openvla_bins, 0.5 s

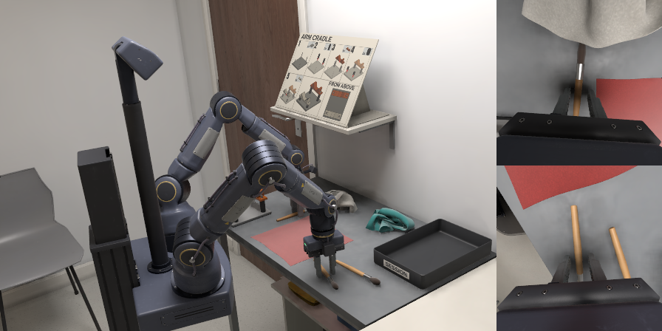R 232 317 1643, 11 93 36, 96 -19 21, 33. L 183 172 2037, 10 93 35, 47 27 -84, 31. Base. Camera 913, -11 -93 -35

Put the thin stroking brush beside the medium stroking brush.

128 128 128 128 128 128 74 128 129 128 127 129 127 71 128 128 128
